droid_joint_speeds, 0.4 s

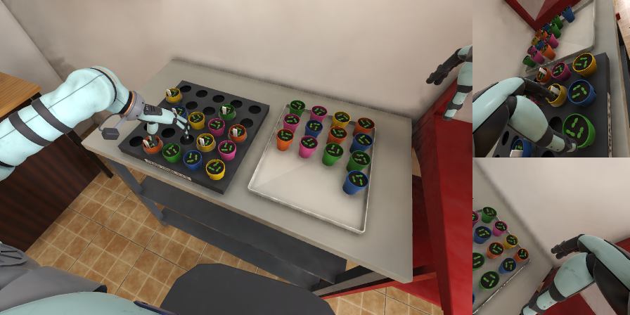R joints 136 76 -127 114 100 -56 79, 505 -242 289, 0 0 -100, 100 0 0, 81, tips 13 -10 103, 18 89 104, 3 89 105. L joints 20 69 -13 114 108 -77 -2, 424 295 110, 0 0 -100, -58 82 0, 68, tips 13 1 104, 18 -79 105, 3 -80 105. Torso joints 292. Base. Head 15 50. Camera 105 21 550, 56 17 -81, 26 -97 -2

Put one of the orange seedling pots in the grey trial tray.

[0.00, 0.00, 0.00, 0.00, 0.00, 0.00, 0.00, 0.00, 0.000, 0.000, 0.000, 0.000, 0.000, 0.000, 0.000, 0.000, 0.000, 0.67, -0.26, -0.44, -0.02, -0.20, -0.19, 0.58, 0.15, 0.000, 0.000, 0.000, 0.000, 0.000, 0.000, 0.000, 0.000, 0.000, 0.000, 0.000, 0.000, 0.000, 0.00, 0.00]
